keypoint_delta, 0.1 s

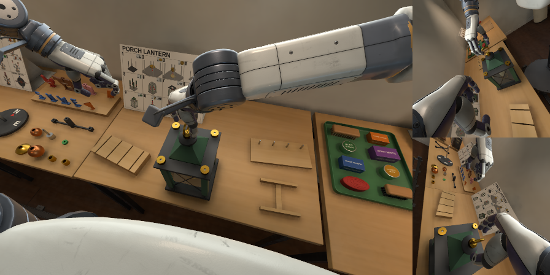R -53 362 293, 0 100 1, -56 -1 83, 55, tips 15 12 124, 24 82 125, 7 82 125, -10 40 66, -22 39 59. L -293 346 387, 0 100 0, -100 0 -1, 37, tips 15 -11 113, 15 -82 113, 6 -43 74, -10 -40 66, -22 -39 60. Base. Head 14 55. Camera 1450, 0 82 57, 100 0 0

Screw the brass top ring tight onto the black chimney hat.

R509463495502500497497500504t500500500i500500500m500500500r500500500l500500500 L500500500495500500504500500t500500500i500500500m500500499r500500500l500500500 B500500500
